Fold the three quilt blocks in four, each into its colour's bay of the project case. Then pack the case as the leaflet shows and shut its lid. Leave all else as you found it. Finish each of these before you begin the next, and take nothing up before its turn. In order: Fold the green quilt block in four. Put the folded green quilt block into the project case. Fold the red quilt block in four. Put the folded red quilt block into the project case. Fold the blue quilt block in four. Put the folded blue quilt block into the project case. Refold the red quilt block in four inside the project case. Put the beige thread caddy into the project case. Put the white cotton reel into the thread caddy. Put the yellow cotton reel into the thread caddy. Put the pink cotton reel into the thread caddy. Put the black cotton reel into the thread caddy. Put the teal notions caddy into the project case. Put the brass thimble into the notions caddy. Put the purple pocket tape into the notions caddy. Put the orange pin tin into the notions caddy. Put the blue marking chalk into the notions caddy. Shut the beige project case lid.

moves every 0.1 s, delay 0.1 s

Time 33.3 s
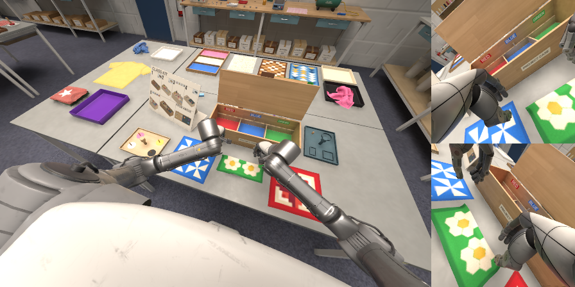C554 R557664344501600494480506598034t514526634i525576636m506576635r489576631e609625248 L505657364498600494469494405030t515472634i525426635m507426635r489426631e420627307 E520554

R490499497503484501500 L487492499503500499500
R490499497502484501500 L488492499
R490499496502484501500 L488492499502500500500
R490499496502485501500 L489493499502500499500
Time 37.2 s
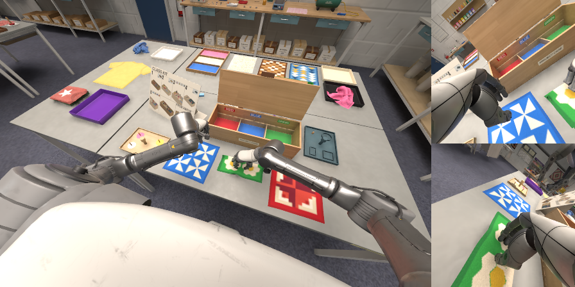C554 R537680340500600500405500531027t515529634i525572636m506572635r489572631e615609268 L486644363500600500469500405030t515472634i525426635m507426635r489426631e401620302 E520554

R501502498i500494500m500495500r500495500
Rt501505500i500493500m500495500r500495500
Rt501505500i500493499m500495500r500495500
Rt501505500i499492499m500495500r500495500
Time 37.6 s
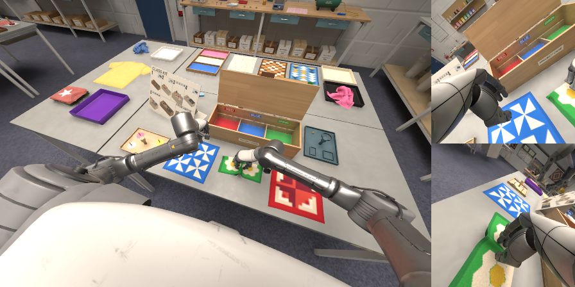C554 R537680340500600500405500531016t516533635i525566636m506566635r489565631e615609268 L486644363500600500469500405030t515472634i525426635m507426635r489426631e401620302 E520554

Rt501505500i499493499m500495500r500495500
Rt501506500i500495500m500495500r500495500
Rt501506500i500495500m500495500r500495500
Rt501507500i500495500m500495500r500495500
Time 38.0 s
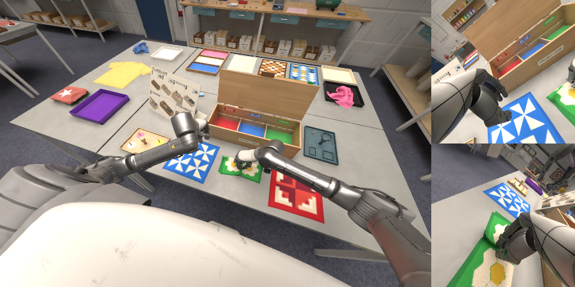C554 R537680340500600500405500531005t516538635i525558636m506559635r489559631e615609268 L486644363500600500469500405030t515472634i525426635m507426635r489426631e401620302 E520554

Rt501507499i500494499m500495500r500495500
Rt501503499i500495499m500495500r500495500
Rt501506498i499498499m500499499
Rt503525491i496488495m500495496
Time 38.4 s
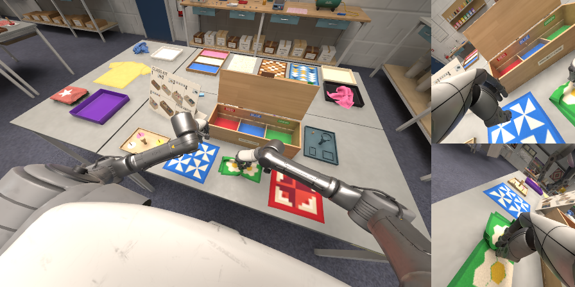C554 R537680340500600500405500531000t516539635i526554636m506554636r489553632e615609268 L486644363500600500469500405030t515472634i525426635m507426635r489426631e401620302 E520554

Rt506542480i494480490m499490494
Rt508550471i493475486m499487492
Rt507550471m499486492
Rt507548471
